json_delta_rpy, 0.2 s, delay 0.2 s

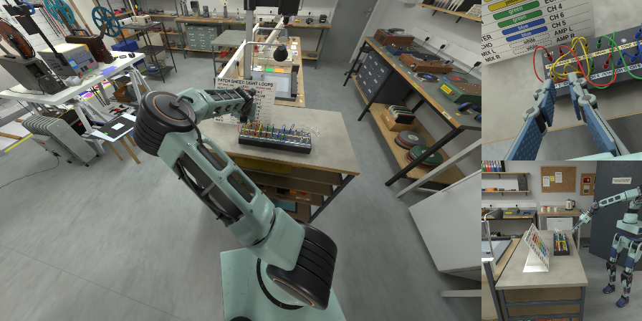R 702 -30 1083, 61 -23 -76, -35 -93 -1, 22. Base. Camera -4 123 1593, 64 -10 -76, -16 -99 0

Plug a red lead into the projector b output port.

{}
